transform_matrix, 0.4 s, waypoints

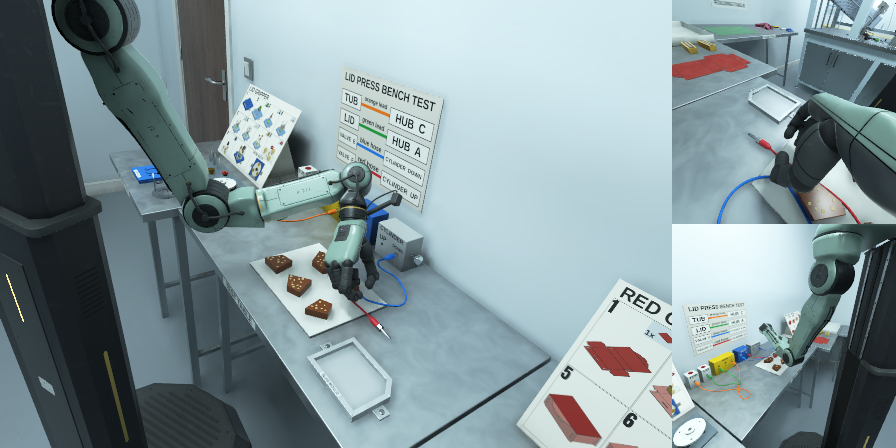R 247 -506 53, -5 -46 -89, -99 12 -1, 14, tips 22 33 128, 23 80 130, 8 53 89, -14 48 79. Base. Camera -461 -766 641, 79 38 -49, 48 -88 8
matrix: -0.108 -0.993 -0.045 0.247 -0.881 0.116 -0.459 -0.506 0.462 -0.010 -0.887 0.053; gripper: 0.014; thumb: 0.022 0.033 0.128; index: 0.023 0.080 0.130; middle: 0.008 0.053 0.089; ring: -0.014 0.048 0.079
base: 0.000 0.000 0.000

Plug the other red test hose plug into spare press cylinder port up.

matrix: -0.180 -0.979 -0.093 0.229 -0.863 0.203 -0.462 -0.516 0.472 -0.003 -0.882 0.040; index: 0.023 0.080 0.131; middle: 0.008 0.052 0.089
